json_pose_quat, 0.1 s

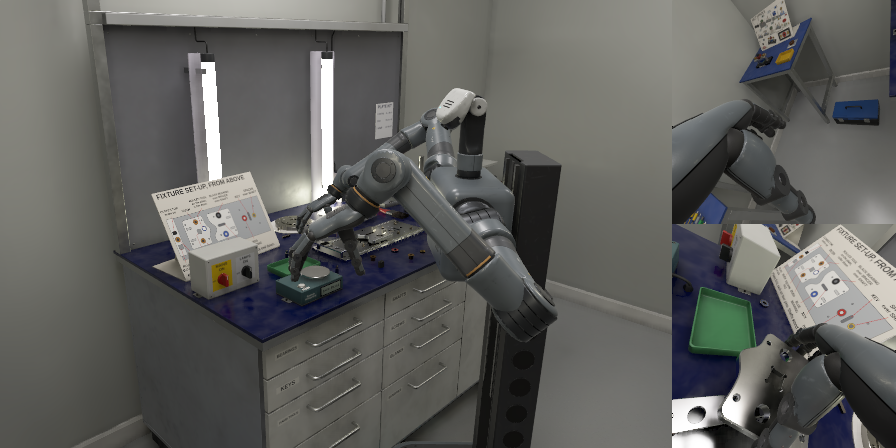R 466 -449 90, 3 5 -100, 98 20 4, 96, tips 17 -21 118, 30 114 119, 6 113 121, -19 113 118. L 405 451 326, 0 0 -100, -100 0 0, 96, tips 17 13 122, 29 -106 123, 6 -107 125, -18 -107 121. Base. Camera 380 1399 733, 1 -95 -32, -100 -1 0
{"right": {"position": [0.466, -0.449, 0.090], "rotation": [0.005, -0.633, -0.774, -0.031], "gripper": 0.096, "thumb": [0.017, -0.021, 0.118], "index": [0.030, 0.114, 0.119], "middle": [0.006, 0.113, 0.121], "ring": [-0.019, 0.113, 0.118]}, "left": {"position": [0.405, 0.451, 0.326], "rotation": [0.000, 0.707, -0.707, 0.000], "gripper": 0.096, "thumb": [0.017, 0.013, 0.122], "index": [0.029, -0.106, 0.123], "middle": [0.006, -0.107, 0.125], "ring": [-0.018, -0.107, 0.121]}, "base": [0.000, 0.000, 0.000]}

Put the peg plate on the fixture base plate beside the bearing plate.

{"right": {"position": [0.460, -0.446, 0.092], "rotation": [0.007, -0.565, -0.825, -0.030], "thumb": [0.017, 0.003, 0.124], "index": [0.030, 0.098, 0.124], "middle": [0.006, 0.106, 0.122], "ring": [-0.020, 0.108, 0.120]}}
